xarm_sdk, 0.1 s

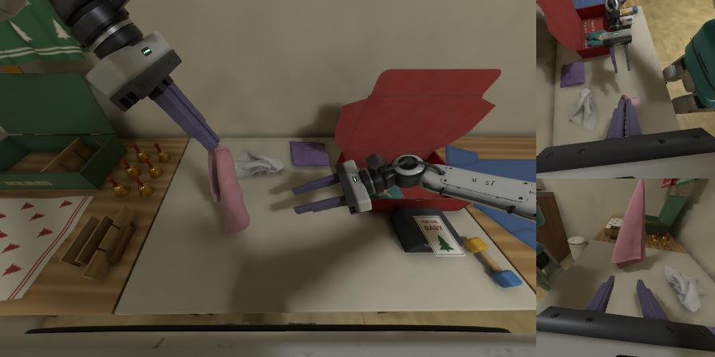R 421 -85 131, 1 88 -47, 100 -1 0, 51. L 426 111 332, -2 -47 -88, -100 4 0, 4. Base. Head 0 50. Camera 147 0 550, 64 0 -77, 0 -100 0
right.set_servo_cartesian([421.3, -84.8, 130.9, 179.7, -61.9, 89.6])
right.set_gripper_position(340)
left.set_servo_cartesian([425.8, 111.1, 332.2, 179.8, -27.7, -92.0])
left.set_gripper_position(24)
base.move(0.0, 0.0, 0.0)
head.move(-0.1, 49.9)

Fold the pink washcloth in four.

right.set_servo_cartesian([421.4, -84.9, 131.0, 179.7, -61.9, 89.6])
left.set_servo_cartesian([424.9, 109.9, 333.4, 180.2, -27.1, -97.2])
left.set_gripper_position(37)
base.move(-0.1, 0.0, 0.0)
head.move(-0.1, 49.8)
